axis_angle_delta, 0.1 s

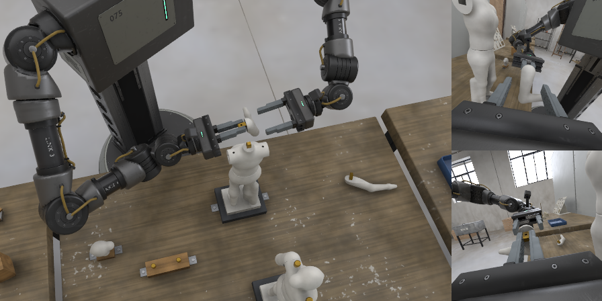R 447 48 234, 47 87 13, 88 -48 2, 12. L 483 113 233, -47 -87 -15, -88 47 -1, 60. Base. Camera 793 -386 1149, -31 34 -89, 71 70 2

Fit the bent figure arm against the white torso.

right position: 0.0 0.0 0.0; rotation: 0.99 -0.02 0.11 0.1; gripper: 0.0
left position: -0.6 -1.1 0.0; rotation: -0.80 0.61 0.00 0.7
base: 0.0 0.0 0.0
